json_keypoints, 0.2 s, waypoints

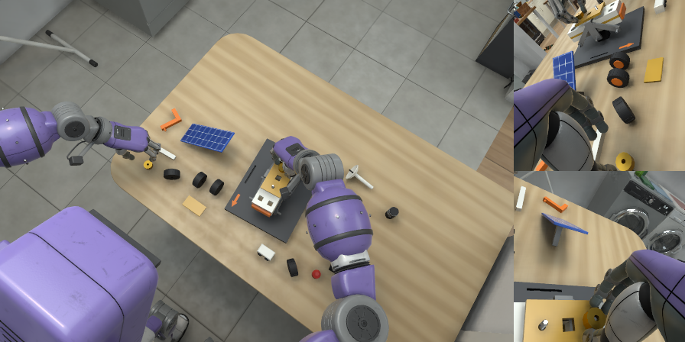R 604 -4 115, 0 -1 -100, 46 89 -1, 26, tips 16 27 124, 24 68 125, 6 68 125, -10 42 57. L 422 329 77, 1 1 -100, -64 76 0, 38, tips 15 -20 124, 24 -73 126, 6 -73 125, -10 -41 66. Base. Camera 271 -150 1058, 28 19 -94, 58 -82 0
{"right": {"points": [604.1, -3.4, 234.9, 593.5, -24.8, 115.1, 614.6, 16.0, 114.7], "thumb": [16.1, 26.9, 124.2], "index": [23.8, 67.6, 124.9], "middle": [5.6, 68.2, 124.6], "ring": [-10.0, 42.1, 56.7]}, "left": {"points": [421.1, 327.2, 197.1, 403.5, 350.7, 77.2, 440.7, 306.6, 77.0], "thumb": [14.7, -20.4, 124.4], "index": [24.0, -73.2, 125.6], "middle": [5.8, -73.0, 125.3], "ring": [-10.0, -40.5, 65.9]}, "base": [0.0, 0.0, 0.000]}

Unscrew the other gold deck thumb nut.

{"right": {"points": [604.3, -4.3, 235.9, 584.0, -22.7, 115.9, 624.1, 14.2, 115.9], "thumb": [15.1, 21.9, 124.2], "index": [23.9, 72.0, 124.9], "middle": [6.6, 71.2, 124.6], "ring": [-10.1, 41.4, 61.1]}, "left": {"points": [421.2, 327.1, 197.3, 403.6, 350.7, 77.4, 440.8, 306.6, 77.1], "thumb": [14.8, -21.0, 124.4], "index": [23.9, -72.6, 125.6], "middle": [5.7, -73.2, 125.4], "ring": [-10.0, -40.9, 65.7]}, "base": [0.0, 0.1, 0.000]}
